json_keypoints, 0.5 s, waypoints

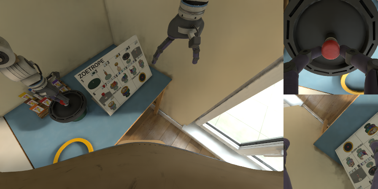R 392 -118 1104, 0 0 -100, 0 100 0, 126, tips 0 -74 146, 0 74 147. L 342 404 880, -1 0 -100, -28 -96 0, 23, tips 0 20 145, 0 -19 146. Base. Camera 86 2 1388, 50 0 -86, 0 -100 0
{"right": {"points": [391.9, -117.6, 1223.5, 391.7, -191.0, 1103.7, 391.7, -44.9, 1103.3], "thumb": [0.0, -74.4, 146.1], "index": [0.0, 73.7, 146.7]}, "left": {"points": [342.6, 403.5, 999.6, 336.0, 383.2, 879.6, 347.8, 424.1, 879.6], "thumb": [0.0, 19.8, 145.4], "index": [0.0, -19.4, 146.2]}, "base": [0.0, 0.0, 0.000]}

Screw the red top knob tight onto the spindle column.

{"right": {"points": [391.6, -117.6, 1223.5, 391.4, -190.9, 1103.7, 391.4, -44.8, 1103.3]}, "left": {"points": [343.1, 403.2, 999.6, 326.6, 376.8, 879.6, 359.3, 429.4, 879.6], "thumb": [0.0, 30.1, 145.7], "index": [0.0, -28.4, 146.3]}, "base": [-0.1, 0.0, 0.001]}
